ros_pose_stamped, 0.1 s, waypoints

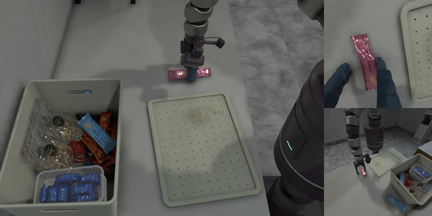R 401 -355 18, 0 5 -100, -6 100 5, 76. Camera 510 517 956, 0 -61 -79, -100 0 0
pose: {position: {x: 0.4005, y: -0.3547, z: 0.0177}, orientation: {x: 0.032, y: -0.999, z: -0.026, w: 0.001}}
gripper: {position: 0.0756}

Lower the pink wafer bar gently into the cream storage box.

pose: {position: {x: 0.4001, y: -0.3539, z: 0.0104}, orientation: {x: 0.034, y: -0.999, z: -0.028, w: 0.001}}
